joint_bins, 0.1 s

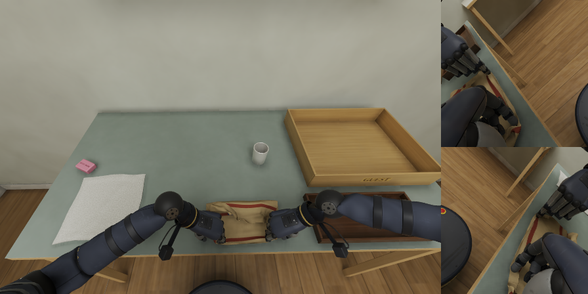R joints 52 64 -96 115 91 -37 -61, 311 -184 15, 0 0 -100, -13 99 0, 20, tips 15 22 124, 15 72 125, 7 43 75, -10 40 66, -21 39 60. L joints 14 31 -51 115 -124 70 135, 306 28 15, 0 -1 -100, 13 99 -1, 20, tips 15 -22 124, 15 -71 125, 6 -44 74, -10 -40 66, -21 -39 60. Torso joints 804. Base. Head 0 49. Camera 128 0 673, 66 0 -75, 0 -100 0

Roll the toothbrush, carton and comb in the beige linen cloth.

128 128 128 127 129 128 127 52 128 128 128 128 128 128 128 128 128 128 128 128 128 128 128 128 128 128 127 128 127 127 55 128 128 128 128 128 128 128 128 128 128 128 128 128 128 128 128 128 128 128 128 128
